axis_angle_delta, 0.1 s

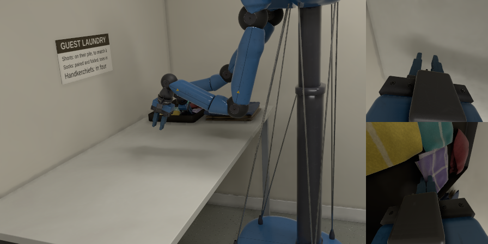R 612 -376 33, -1 -71 -71, 0 -71 71, 6. L 542 203 117, 37 -7 -93, -93 1 -37, 28. Base. Camera -244 1756 601, 38 -89 -27, -93 -37 -8

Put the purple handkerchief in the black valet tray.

right position: 0.0 0.0 0.3; rotation: -0.62 0.73 0.28 0.1; gripper: 1.9
base: 0.0 0.0 0.0
